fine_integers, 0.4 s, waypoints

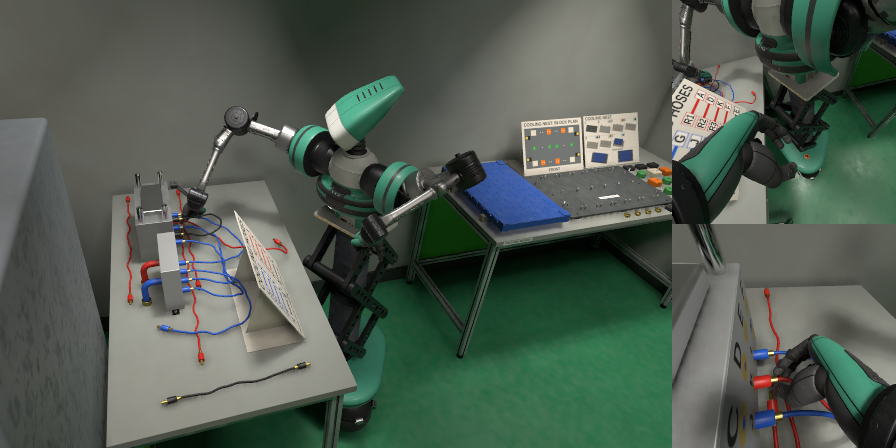R 384 -568 909, 35 -35 -87, -84 -53 -13, 9, tips 14 32 124, 24 54 126, 7 57 126, -10 41 60, -22 40 54. L 254 291 1143, -35 20 -92, 32 94 9, 29, tips 15 -25 124, 24 -69 125, 7 -68 125, -10 -40 66, -21 -39 60. Base. Camera 1330 956 2093, -65 -51 -56, -65 76 8
38449,-56796,90863,25300,-14575,7472,877,1446,3196,12428,2433,5412,12571,657,5734,12551,-978,4112,5950,-2170,4024,5369,25399,29081,114264,-4284,-27136,-2094,2876,1521,-2489,12417,2413,-6884,12484,652,-6845,12532,-994,-4009,6618,-2120,-3892,5985,0,0,0

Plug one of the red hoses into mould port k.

38305,-56793,90806,25281,-14590,7427,2891,1482,2488,12436,2388,6920,12485,648,6829,12501,-986,4059,6586,-2101,3883,5926,25352,29093,114274,-4285,-27140,-2093,2918,1517,-2466,12422,2425,-6856,12488,653,-6911,12536,-997,-4013,6633,-2104,-3952,5931,9,-6,1
